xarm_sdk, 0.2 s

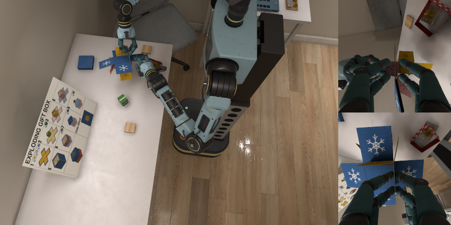R 494 -47 1047, -8 41 -91, -95 -31 -6, 0, tips 19 -6 129, 19 5 130, -19 7 130, -19 -4 130. L 429 -3 1031, 53 -72 -44, -8 48 -87, 18, tips 18 18 131, 19 -17 130, -19 -17 131, -19 17 131. Base. Camera 220 677 2118, 3 -37 -93, -99 -13 2
right.set_servo_cartesian([493.6, -47.1, 1046.9, -176.2, 24.5, -70.3])
right.set_gripper_position(0)
right.move_thumb(18.5, -5.6, 129.3)
right.move_index(18.6, 4.8, 129.9)
right.move_middle(-18.6, 6.7, 129.6)
right.move_ring(-18.6, -4.0, 129.7)
left.set_servo_cartesian([429.3, -2.7, 1031.4, -116.9, 11.3, -149.3])
left.set_gripper_position(139)
left.move_thumb(18.4, 17.6, 131.1)
left.move_index(18.6, -16.9, 130.5)
left.move_middle(-18.6, -16.8, 130.6)
left.move_ring(-18.6, 16.8, 130.5)
base.move(0.0, 0.0, 0.0)

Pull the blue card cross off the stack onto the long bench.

right.set_servo_cartesian([493.6, -46.9, 1046.9, -176.2, 24.5, -70.3])
right.move_thumb(18.6, 12.5, 119.3)
right.move_index(18.6, -25.0, 109.0)
right.move_middle(-18.6, -21.2, 110.6)
right.move_ring(-17.6, 24.0, 109.8)
left.set_servo_cartesian([443.5, -23.7, 1018.7, -117.6, 11.9, -149.4])
left.set_gripper_position(149)
left.move_thumb(18.4, 18.1, 131.2)
left.move_index(18.6, -18.0, 130.7)
left.move_middle(-18.6, -17.9, 130.9)
left.move_ring(-18.6, 17.9, 130.9)
base.move(0.2, -0.1, 0.0)
